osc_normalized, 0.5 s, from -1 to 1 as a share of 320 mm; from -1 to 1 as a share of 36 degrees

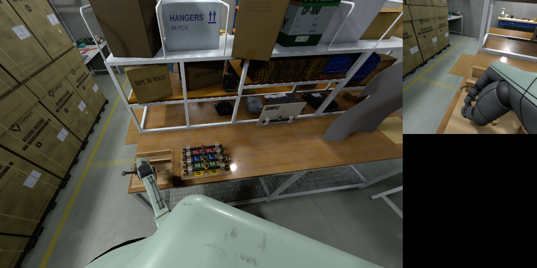R 615 -313 52, 44 24 -87, 48 -88 0, 0, tips 20 41 148, 22 65 150, 8 52 82, -13 49 73. Base. Head -69 49. Camera 59 -73 911, 24 -61 -75, -93 -36 0

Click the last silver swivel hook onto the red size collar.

[-0.039, -0.044, 0.291, 0.000, 0.000, 0.000, 1.00, 0.000, 0.000, 0.000, 0.000, 0.000, 0.000, 0.002, 0.002, -0.013, 0.000, 0.005, -0.012, 0.000, 0.000, 0.000, 0.000, 0.000]
